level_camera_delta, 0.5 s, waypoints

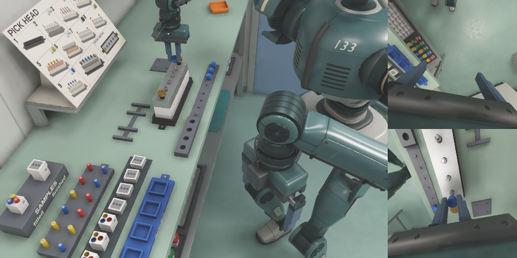R -106 679 1044, 0 100 1, -97 0 24, 20. L 107 557 368, 0 100 0, 51 0 -86, 110. Base. Camera 822, -4 70 71, 100 6 0

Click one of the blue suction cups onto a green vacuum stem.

R500512500499500500489 L500500500 B500500500
